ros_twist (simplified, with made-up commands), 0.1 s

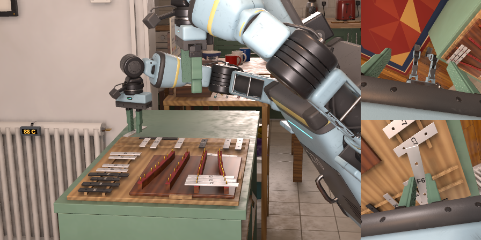R 545 -534 90, 0 -1 -100, 82 -57 1, 19. L 471 146 365, 0 0 -100, 0 -100 0, 110. Base. Camera 679 1368 600, -14 -96 -25, -99 16 -3

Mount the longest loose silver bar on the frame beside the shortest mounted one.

right_twist: {linear: {x: -0.119, y: 0.234, z: 0.006}, angular: {x: -0.02, y: -0.01, z: -0.85}}
right_gripper: {position: 0.000}
left_twist: {linear: {x: 0.000, y: 0.000, z: 0.000}, angular: {x: 0.00, y: 0.00, z: 0.00}}
left_gripper: {position: 0.110}
cmd_vel: {linear: {x: 0.000, y: 0.000}, angular: {z: 0.00}}
